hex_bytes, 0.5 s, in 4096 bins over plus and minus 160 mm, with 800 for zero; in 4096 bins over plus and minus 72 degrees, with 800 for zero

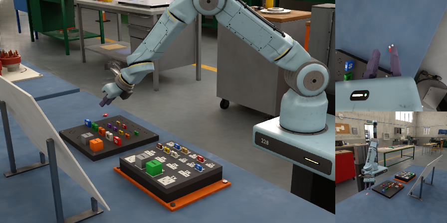R -222 486 1425, -64 74 19, 43 15 89, 26. Base. Camera 537, -1 35 94, 100 2 0

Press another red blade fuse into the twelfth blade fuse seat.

7AC8288688B293E668A4A800800800
